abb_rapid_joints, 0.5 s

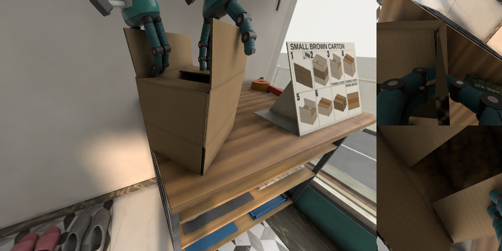R joints 106 28 -85 45 109 -107 15, 536 -104 231, -28 -13 -95, 87 40 -30, 126, tips 0 -74 144, 12 73 146, -12 72 147. L joints 127 37 -125 77 -37 55 87, 539 55 207, 4 -17 -99, 67 74 -10, 0, tips 0 11 144, 12 -5 146, -12 -2 145. Torso joints 480. Base. Head -3 32. Camera 197 -5 257, 85 -4 -53, -5 -100 0
T_ROB_R: MoveAbsJ [106.3,28.0,-84.8,45.3,108.8,-106.8,14.8], vmax, fine, tool0;
T_ROB_R: g_MoveTo 126.1;
T_ROB_R: Set_thumb [0.0,-73.9,143.7];
T_ROB_R: Set_index [11.5,72.6,146.5];
T_ROB_R: Set_middle [-11.5,72.2,147.0];
T_ROB_L: MoveAbsJ [127.1,37.0,-125.1,77.2,-37.2,54.9,87.0], vmax, fine, tool0;
T_ROB_L: g_MoveTo 0.0;
T_ROB_L: Set_thumb [0.0,10.6,143.9];
T_ROB_L: Set_index [11.5,-5.3,145.7];
T_ROB_L: Set_middle [-11.5,-2.5,144.9];
Set_torso [480.3];
Set_base [0.0,0.0,0.0];
Set_head [-3.0,32.0];

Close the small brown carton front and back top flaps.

T_ROB_R: MoveAbsJ [107.2,19.7,-85.4,30.5,107.3,-109.0,8.3], vmax, fine, tool0;
T_ROB_R: Set_thumb [0.0,-75.4,143.6];
T_ROB_R: Set_index [11.5,74.6,146.5];
T_ROB_R: Set_middle [-11.5,74.1,146.1];
T_ROB_L: MoveAbsJ [127.3,37.0,-125.2,77.3,-37.2,54.9,87.0], vmax, fine, tool0;
T_ROB_L: Set_thumb [0.0,-14.0,130.0];
T_ROB_L: Set_index [11.5,8.6,139.0];
T_ROB_L: Set_middle [-11.5,17.3,133.0];
Set_base [0.0,-0.1,0.0];
